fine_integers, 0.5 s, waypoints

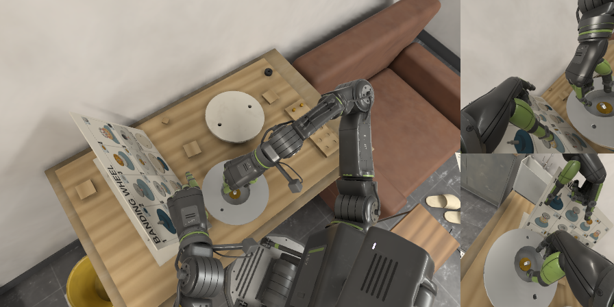R 370 -125 147, 3 2 -100, 64 77 4, 27, tips 15 17 124, 15 76 125, 6 43 74, -10 40 66, -21 39 59. L 452 -25 238, 28 -33 -90, -59 68 -43, 71, tips 15 12 123, 15 -104 124, 6 -43 74, -10 -40 67, -21 -39 60. Base. Camera 339 115 904, 11 -40 -91, -90 -44 8
36989,-12492,14740,10664,29339,486,2726,1481,1738,12411,1492,7609,12501,636,4318,7380,-977,4035,6616,-2126,3904,5942,45154,-2477,23806,-10216,27446,-6188,7075,1541,1184,12312,1501,-10434,12414,603,-4348,7407,-1021,-3995,6651,-2135,-3900,5955,0,0,0

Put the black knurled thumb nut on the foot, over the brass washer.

38252,-20116,17408,12095,28729,364,3169,1481,1438,12411,1492,7910,12501,636,4354,7352,-981,4016,6569,-2092,3906,5913,45143,-2415,23818,-10214,27446,-6184,7067,1623,1170,12322,1491,-10585,12394,601,-4346,7396,-1038,-4006,6700,-2119,-3899,5950,10,-2,4
